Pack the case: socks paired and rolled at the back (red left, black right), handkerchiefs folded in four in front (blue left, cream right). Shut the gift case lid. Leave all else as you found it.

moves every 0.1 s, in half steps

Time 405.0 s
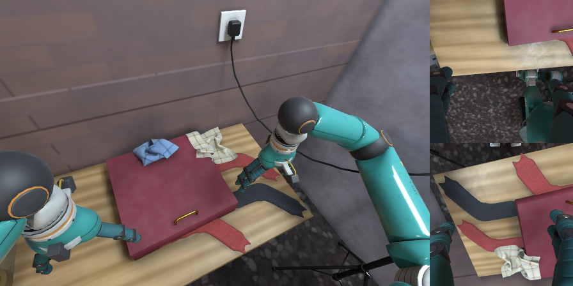C548 R547621329500600500405500469126t500425646i512574647m488574647e612596343 L455608278500600500595500531126t500575645i512426647m488426647e428584217

hold
L499504526504500502500
L501512564512500504500
L502516588516500504500
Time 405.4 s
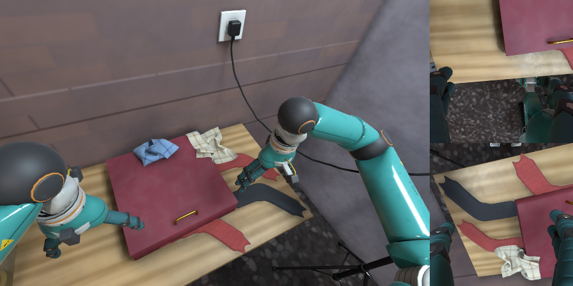C548 R546621329500600500405500469126t500425646i512574647m488574647e612596343 L455610287498600505595500531126t500575645i512426647m488426647e432576216

L498518598518500504500
L496518600520500506500
L496518600520500506500
L498520600520500506500
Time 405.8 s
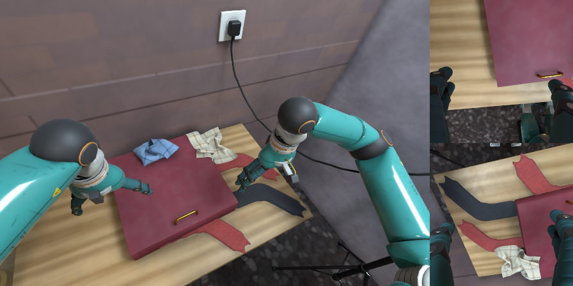C548 R547621329500600500405500469126t500425646i512574647m488574647e612596343 L454614308494598517595501531126t500575645i512426647m488426647e442561224

L500522600522500506500
L500520602522500506500e513498560
L500518602520500504500e503516566
L498518604520500504500e502522568
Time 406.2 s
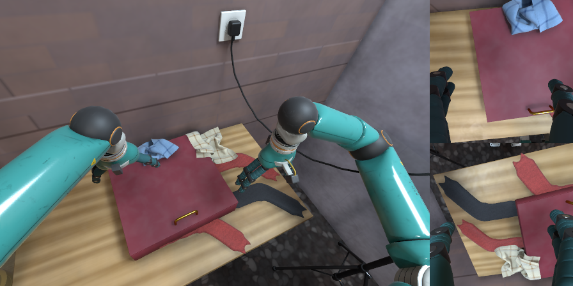C548 R547621329500600500405500469126t500425646i512574647m488574647e612596343 L454618328490595529595500531126t500575645i512426647m488426647e446559238

L498516604520500506500e503526566
L498516602520500506500e505530566
L496516602520500504500e509532564
L496512576516500504500e509522546
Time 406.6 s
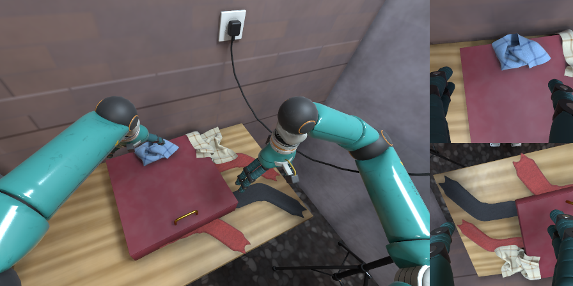C548 R547621329500600500405500469126t500425646i512574647m488574647e612596343 L453622353486590542595500531126t500575645i512426647m488426647e448565253

L499504534
hold
hold
hold
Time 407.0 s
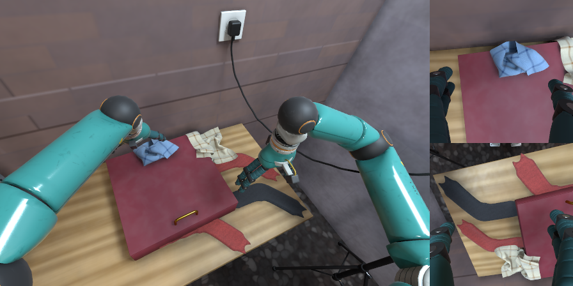C548 R547621329500600500405500469126t500425646i512574647m488574647e612596343 L453622355485588544595500531126t500575645i512426647m488426647e449566255

L504500502 B501501501
L516500502500502500500 B503503504
L528500505500504500500 B505505507
L534502507500504500500e502508510 B507508510
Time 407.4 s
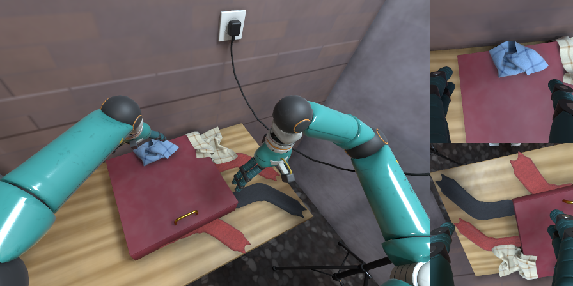C548 R544621329500600500405500468126t500425646i512574647m488574647e609596344 L454622355485588544595500531126t500575645i512426647m488426647e448565256

L540502509500504500500e496518514 B508509511
L538502507500504498500e494522516 B508509511
L536500507500504498500e494522514 B507508510
L528500505e494520512 B505506508
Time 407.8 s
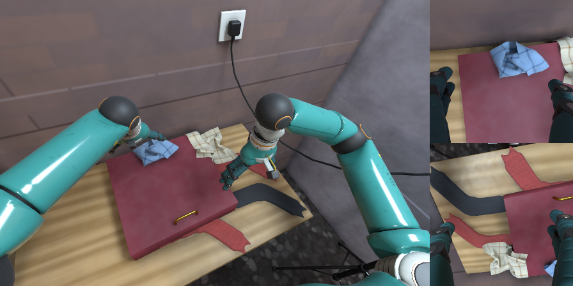C548 R535621330500600500406500465126t500425646i512574647m488574647e600596348 L453622355486588544595500531126t500575645i512426647m488426647e441570257

L516500502500502500500e496512508
Le498506502
hold
L500498500
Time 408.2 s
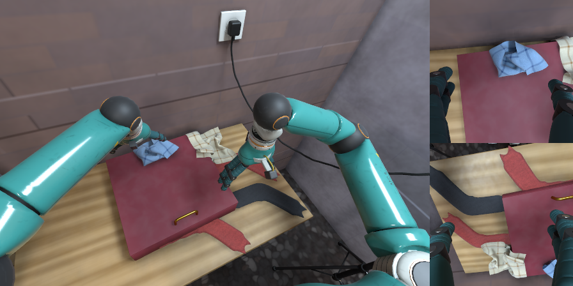C548 R534621330500600500407500464126t500425646i512574647m488574647e599596348 L453622355486588544595500531126t500575645i512426647m488426647e440571257

hold
hold
hold
hold
B504505506
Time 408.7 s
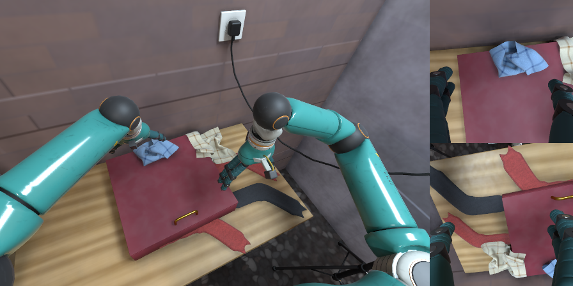C548 R534621330500600500407500464126t500425646i512574647m488574647e599596348 L453622355486588544595500531126t500575645i512426647m488426647e440571257

B512513516
B519521527
B524527533
B525529535
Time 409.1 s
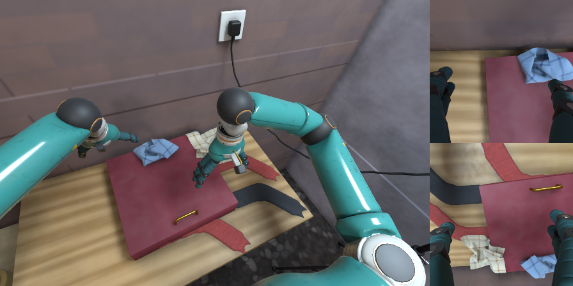C548 R513621332500600500410500457126t500425646i512574647m488574647e580596354 L430622350482588543592500539126t500575645i512426647m488426647e427571252

B522525531
B517519524
B509511513
hold
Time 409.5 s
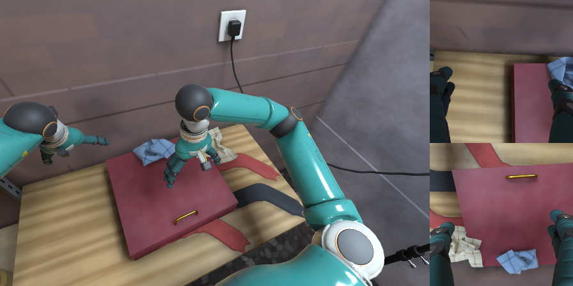C548 R497621333500600500413500451126t500425646i512574647m488574647e559596359 L413622345480589542590499544126t500575645i512426647m488426647e415571246

hold
hold
hold
hold
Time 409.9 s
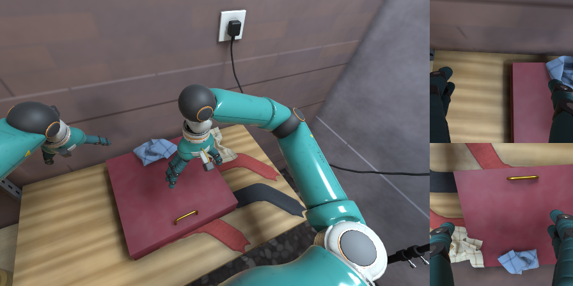C548 R498621332500600500413500451126t500425646i512574647m488574647e559596359 L415622345480588542590500544126t500575645i512426647m488426647e415571246

hold
hold
hold
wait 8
R494508510502512510500t500504500i500496500m500496500e526488503
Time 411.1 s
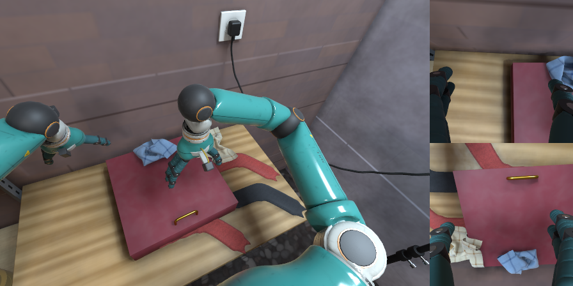C548 R498621332500600500413500451126t500425646i512574647m488574647e559596359 L414622345480588542590500544126t500575645i512426647m488426647e415571246

R490518520504524520500t500507503i500495502m500495502e550476505
R489520524505528524500t500502500i500498500m500498500e560474505
R489518524505528524500t500507499i500493499m500493499e550484503
R487518524503528524500t500507501i500497501m500497501
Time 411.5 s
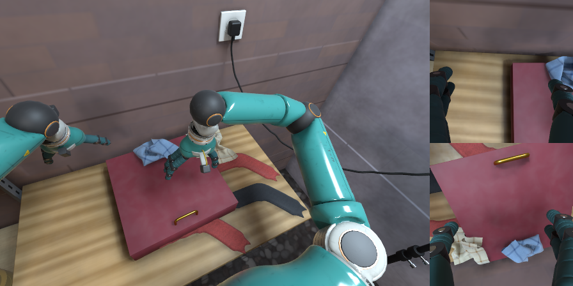C548 R495625337484599506406487469120t500431647i512568647m488568647e570591360 L414621345480588542590500544126t500575645i512426647m488426647e415571246

R487524524503528524500t500515503i500489503m500489503
R488520522505528524500t500502499i500496499m500496499
R488520522505528524500t500505498i500493498m500493498
R488518522503528524500t500503497i500495497m500495497
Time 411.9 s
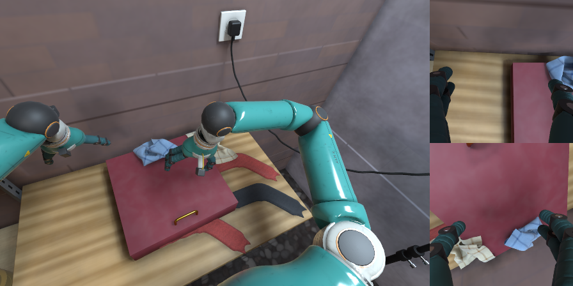C548 R492629342469594514405471488102t500440647i512559648m488559648e577595361 L414622345480588542590500544126t500575645i512426647m488426647e415572246

R487520524503528524500t500506499i500491499m500491499
R487520524505528524500t500507500i500496500m500496500
R487520524505528524500t500507500i500495500m500495500
R487520524505528524500t500507500i500495500m500495500
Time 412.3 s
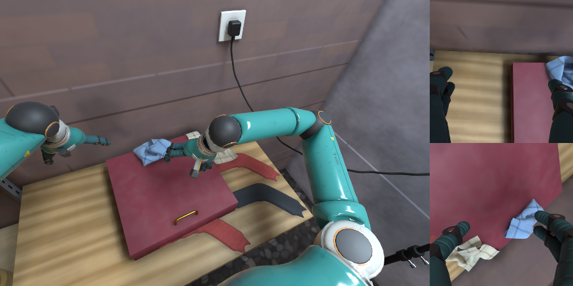C548 R489633348457587525412454507088t500448646i512553647m488553647e581600362 L414622345480588542590500544126t500575645i512426647m488426647e415572246

R487520524505528524500t500506500i500491500m500491500
R486520522505528524500t500506500i500490500m500490500
R486522522505528524500t500506500i500492500m500492500
R486522522503528524500t500506500i500495500m500495500
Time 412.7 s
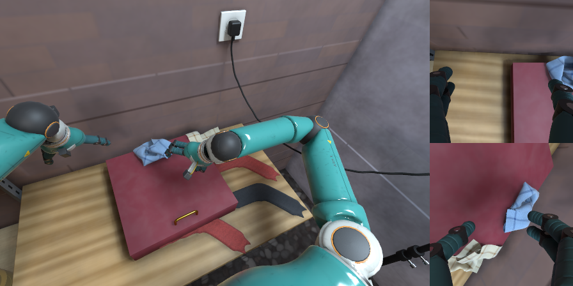C548 R486637352449578537423440521072t500455646i512544647m488544647e582605362 L414622345480588542590500544126t500575645i512426647m488426647e415572246

R486522522504528522500t500506500i500492500m500492500
R486524522506528522500t500508500i500495500m500495500
R486524522505528524500t500507500i500492500m500492500
R486520522505528524500t500506500i500495500m500495500
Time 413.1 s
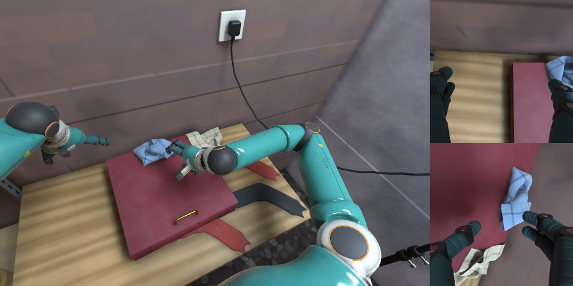C548 R482642358446566552443426535055t500464646i512536647m488536647e580613362 L414622345480588542590500544126t500575645i512426647m488426647e415572246

R486520522505528524500t500508500i500492500m500492500
R486522522506528522500t500506500i500495500m500495500e478534496
R486520522506526522500t500506500i500495500m500495500e476532493
R490512514504516514500t500505500i500495500m500495500
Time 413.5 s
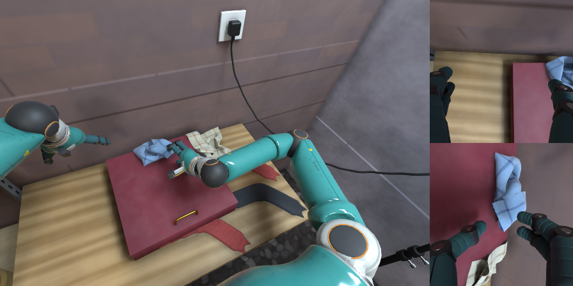C548 R479646363447554565465416541041t500471646i512529647m488529647e575621361 L414621345480588542590500544126t500575645i512426647m488426647e415571246

R498506504t500503499i500498500m500498500
Rt500511497i500492498m500492498
Rt500501500i500498500m500498500
R500502500t500506499i500495499m500495499
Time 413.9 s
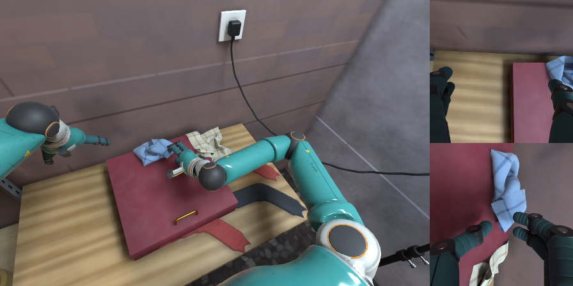C548 R479647364448553567467415542028t500478644i512524646m488524646e575622361 L414622345480588542590500544126t500575645i512426647m488426647e415571246

R492506506t500496501i500501501m500501501
R486512512
R484514514
R484514514
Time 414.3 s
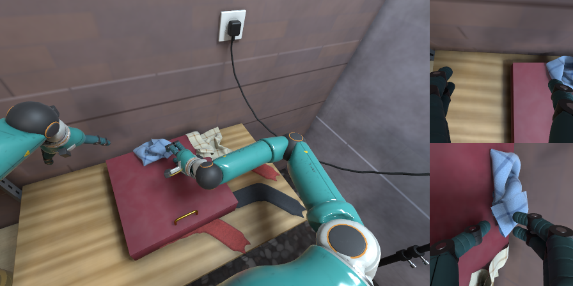C548 R477649366448553567467415542030t500476645i512523647m488523647e573623361 L414622345480588542590500544126t500575645i512426647m488426647e415571246

R484508516
R484504516
R484500516
R486500518
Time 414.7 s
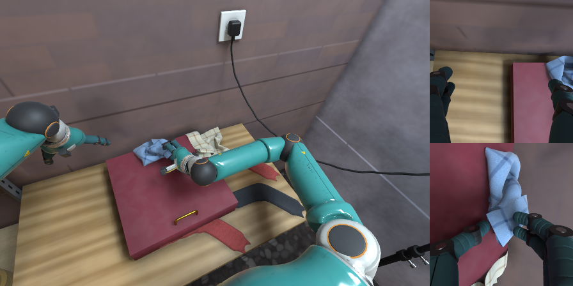C548 R473650369448553567467415542031t500475645i512524647m488524647e572624361 L414622345480588542590500544126t500575645i512426647m488426647e415571246

R490500510
R496500502
hold
hold
Rt500505500i500495500m500495500
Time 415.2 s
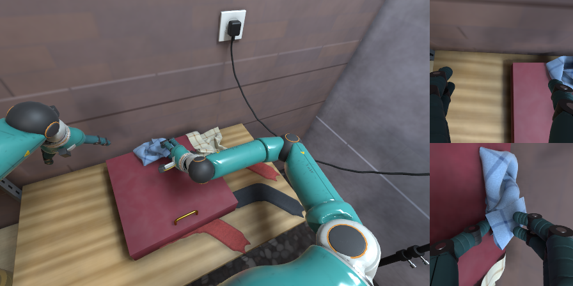C548 R472650371448553567467415542031t500475645i512524647m488524647e571624361 L414622345480588542590500544126t500575645i512426647m488426647e415571246

hold
Ri500495500m500495500
Rt500505500i500495500m500495500
Ri500495500m500495500
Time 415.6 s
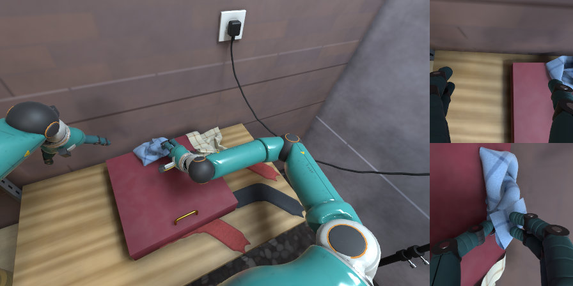C548 R472650371448553567467415542020t500481645i512518647m488518647e571624361 L414622345480588542590500544126t500575645i512426647m488426647e415571246

Rt500505500i500495500m500495500
Rt500505500i500495500m500495500
Rt500505500i500495500m500495500
Rt500505500i500495500m500495500
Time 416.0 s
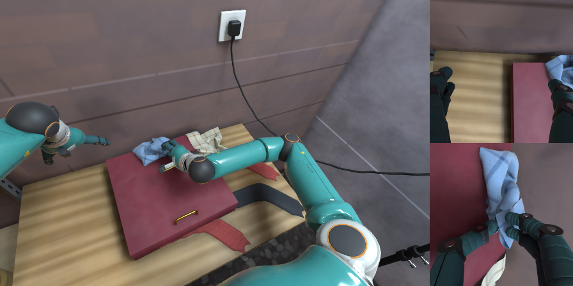C548 R472650371448553567467415542008t500487645i512512647m488512647e571624361 L414622345480588542590500544126t500575645i512426647m488426647e415571246

Rt500505500i500495500m500495500
Rt500505500i500494500m500494500
Rt500505500i500494500m500494500
Rt500505500i500494500m500494500
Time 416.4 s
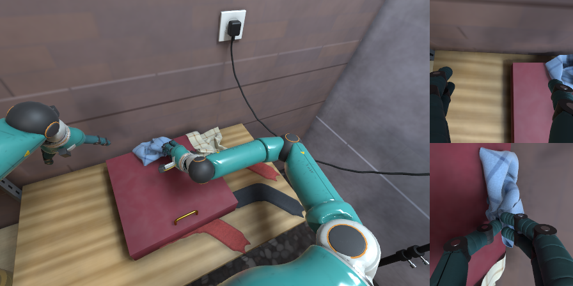C548 R472650371448553567467415542000t500493645i512506647m488506647e571624361 L414622345480588542590500544126t500575645i512426647m488426647e415571246

Rt500505500i500494499m500494499
Rt500505500
Rt500514493i500488494m500488494
Rt500525483i500479488m500479488
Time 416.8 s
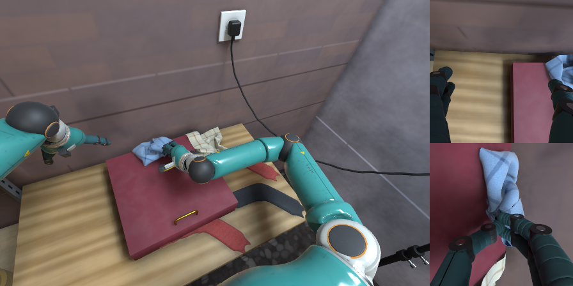C548 R472650371448553567467415542000t500497646i512502646m488502647e571624361 L414622345480588542590500544126t500575645i512426647m488426647e415571246

Rt500532476i500473483m500472483
Rm500474484
Rt500527480
Rt500520485i500483490m500483489
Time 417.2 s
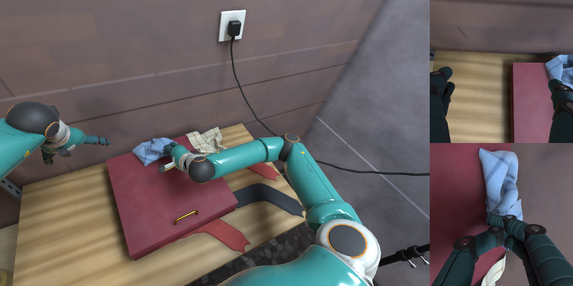C548 R472650371448553567467415542000t500508639i512491641m488491641e571624361 L414622345480588542590500544126t500575645i512426647m488426647e415571246

Ri500486492m500486491
Rt500518487i500485491m500485491
Rt500517488
hold
hold
Rm500484489
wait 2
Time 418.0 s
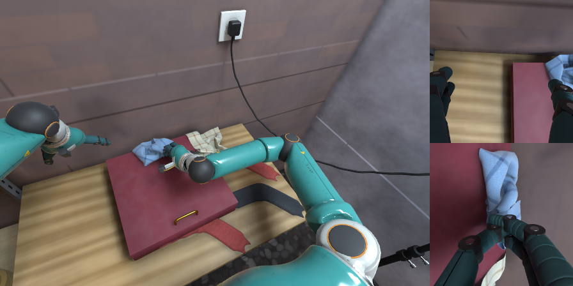C548 R472650371448553567467415542000t500511639i512492642m488492642e571624361 L414622345480588542590500544126t500575645i512426647m488426647e415571246

Rt500516487
hold
hold
hold
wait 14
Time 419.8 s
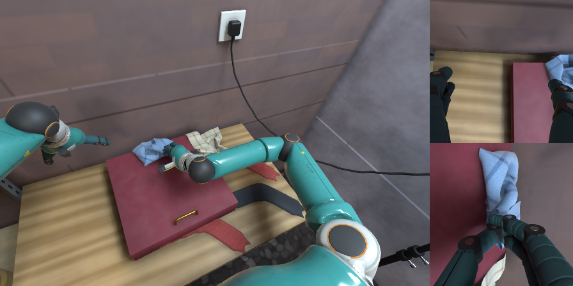C548 R472650371448553567467415542000t500511639i512491642m488491642e571624361 L414622345480588542590500544126t500575645i512426647m488426647e415571246

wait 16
Rt500515489m500485490
Rt500508494i500493494m500493494
Rt500490502i500513502m500513502
Rt500467506i500528504m500528504
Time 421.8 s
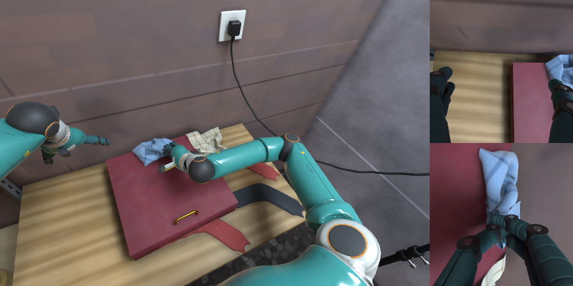C548 R472650371448553567467415542000t500509638i512495641m488495641e571624361 L414622345480588542590500544126t500575645i512426647m488426647e415571246

Rt500466507
Rt500467508
Ri500525506m500525506
Rt500482503i500511502m500510502
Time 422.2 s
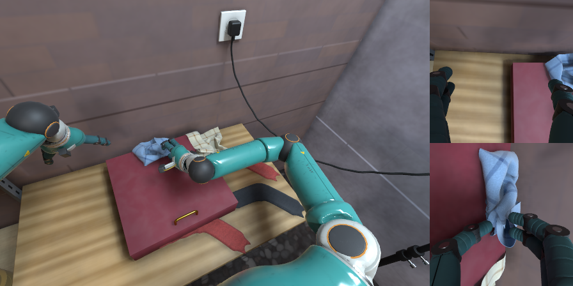C548 R472650371448553567467415542026t500477646i512520646m488520646e571624361 L414622345480588542590500544126t500575645i512426647m488426647e415571246

Rt500472503i500488497m500488497
Rt500490502i500504501m500504501
Rt500501499i500507501m500508501
Rt500504498
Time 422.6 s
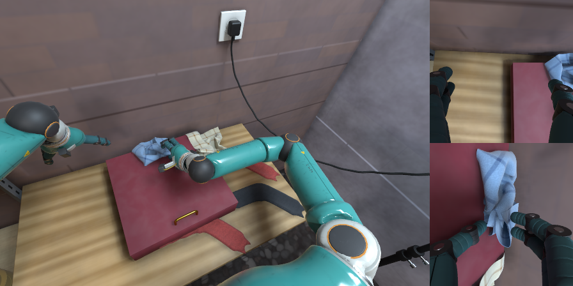C548 R472650371448553567467415542033t500472646i512522646m488523646e571624361 L414622345480588542590500544126t500575645i512426647m488426647e415571246

Rt500503498
Rm500502500
hold
Rt500499501
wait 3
R510494508t500501500i500499500m500499500
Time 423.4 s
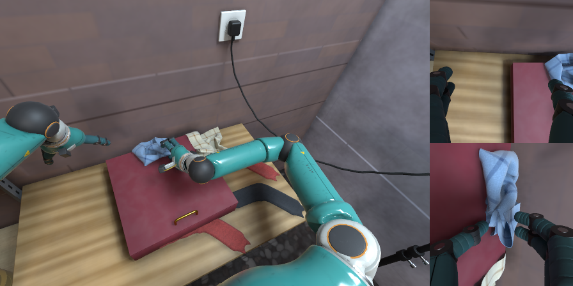C548 R472650371448553567467415542035t500474645i512526647m488526647e571624361 L414622345480588542590500544126t500575645i512426647m488426647e415571246

R522488514t500507499i500494499m500495499e524484505
R528486517t500518494i500486496m500486496e530482505
R524488517t500528487i500478492m500477492e528486503
R508492520t500499501i500501501m500501501
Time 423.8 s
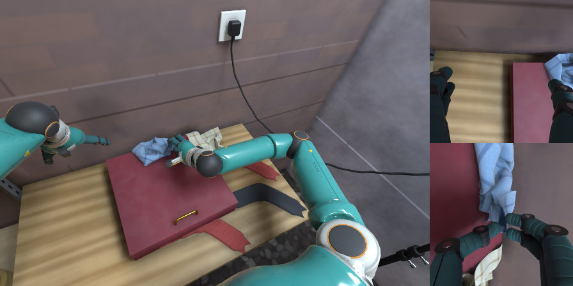C548 R477647375448553567467415542000t500495638i512510642m488510642e577621362 L414621345480588542590500544126t500575645i512426647m488426647e415571246

R491498524t500488506i500507504m500507504
R483502526
R481500524
R483500524m500501500
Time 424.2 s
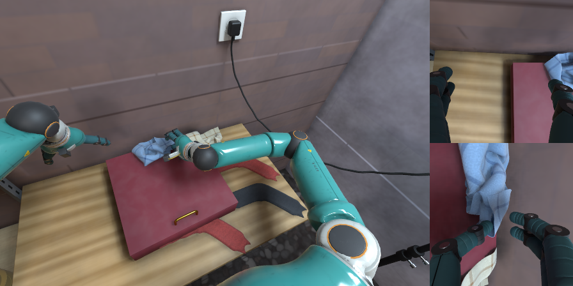C548 R473648380448553567467415542023t500479646i512519647m488520647e576621361 L414622345480588542590500544126t500575645i512426647m488426647e415571246

R483500524i500501500
R490500514
R496500504
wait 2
Rt500505500i500495500m500496500
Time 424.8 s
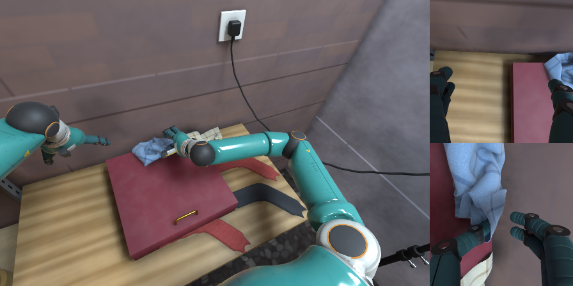C548 R472648382448553567467415542024t500479646i512520647m488520647e575621361 L414622345480588542590500544126t500575645i512426647m488426647e415571246

Rt500506500i500494500m500495500
Rt500506500m500495500
Rt500506500i500494500m500495500
Rt500506500i500494500m500495500
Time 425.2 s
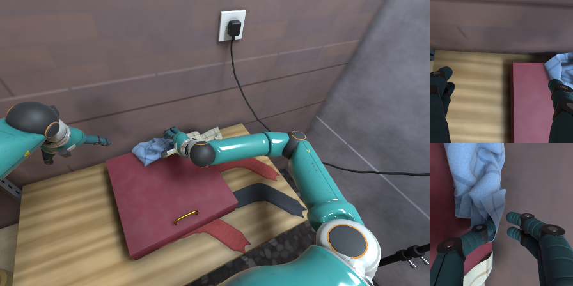C548 R472648382448553567467415542013t500485646i512515647m488515647e575621361 L414622345480588542590500544126t500575645i512426647m488426647e415571246

Rt500506500i500494500m500495500
Rt500506500i500494500m500495500
Rt500506500i500494500m500495500
Rt500506500i500494500m500495500
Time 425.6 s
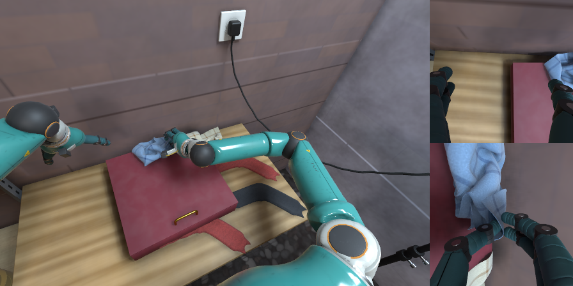C548 R472648382448553567467415542000t500493646i512507647m488509647e575621361 L414622345480588542590500544126t500575645i512426647m488426647e415571246

Rt500506500i500494500m500495500
Rt500505499i500493499m500494500
Rt500503498m500493499
Rt500510496i500490496m500493497
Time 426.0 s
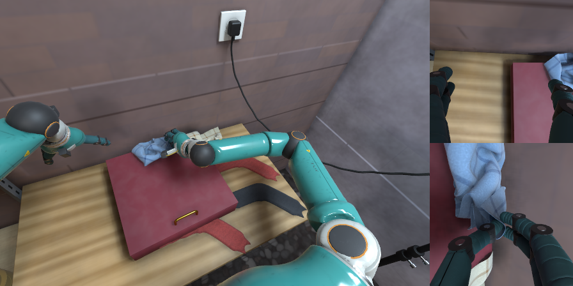C548 R472648382448553567467415542000t500494647i512506649m488507648e575621361 L414622345480588542590500544126t500575645i512426647m488426647e415571246

Rt500524487i500481490m500484491
R500496500t500534477i500472483m500475485
R504480494t500537474i500469481m500472483
R506462488e500476504
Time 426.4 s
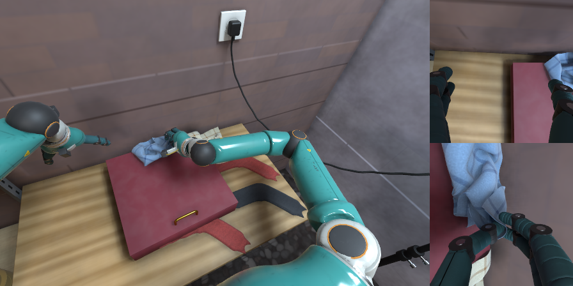C548 R472645382448553567467415542000t500497646i512505648m488505647e575620361 L414622345480588542590500544126t500575645i512426647m488426647e415571246

R508454486t500534476e500470504
R508452486e502472502
R508450488t500532476e502472500
R508454486e500474502
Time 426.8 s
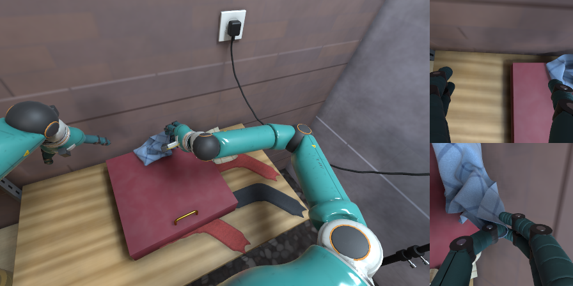C548 R474635379448553567467415542000t500498645i512505648m488505647e575614362 L414621345480588542590500544126t500575645i512426647m488426647e415571246

R506450482e496472502
R506442478e492468500
R505434476m500474484e490464498
R507440476e490466498
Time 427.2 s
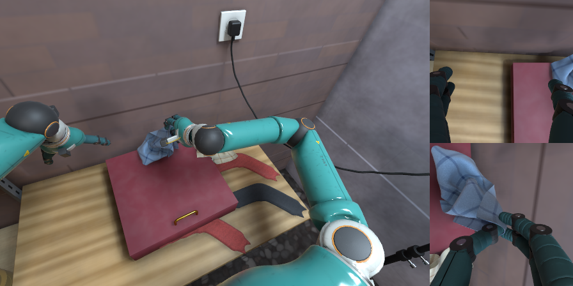C548 R475624375448553567467416542000t500498645i512505648m488504647e574608362 L414622345480588542590500544126t500575645i512426647m488426647e415571246

R505434476e488464498
R505434474e488464498
R505430472e486460496
R505432472e482460494
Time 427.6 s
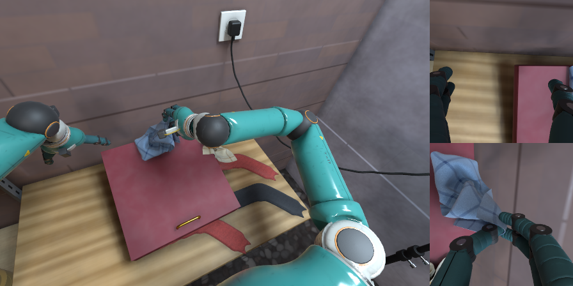C548 R477608369448553567467415542000t500498645i512505648m488504647e572600361 L414622345480588542590500544126t500575645i512426647m488426647e415571246

R505436474502500500500e482464494
R502436478504500502500e486464492
R502434480504502504500e490464492 Le500502500
R504436482504502502500e490464492
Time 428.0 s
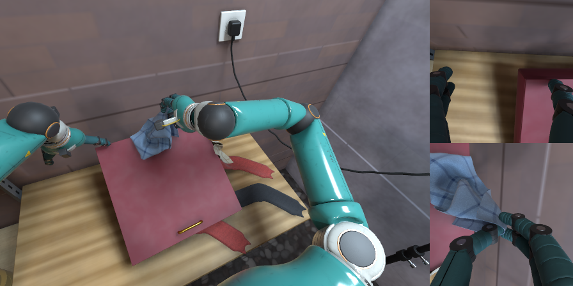C548 R477597365447551568468414540000t500498645i512505648m488504647e569592360 L414622345480589542590500544126t500575645i512426647m488426647e415572246

R502430482504500504500
R502438482504500502500
R502434482504500502500
R502440482504500502500
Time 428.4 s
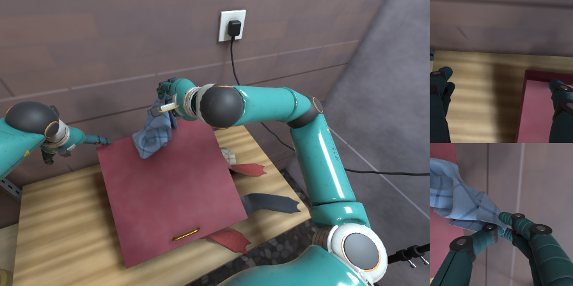C548 R478581360446548569471412538000t500498645i512505648m488504647e566585358 L414622345480588542590499544126t500576645i512426647m488426647e415572246

R502462488
R502486496
R500498500
Lt500498501
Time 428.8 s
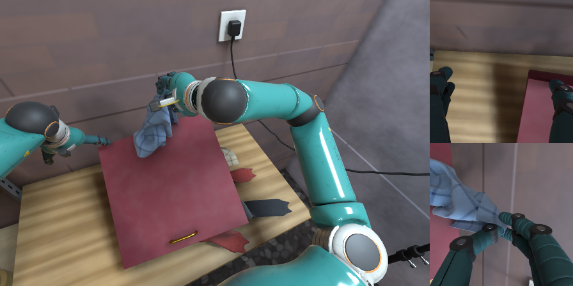C548 R478577360446547570471412537000t500498645i512505648m488504647e565582357 L414622345480588542590499544126t500576645i512426647m488426647e415572246

hold
hold
hold
hold
hold
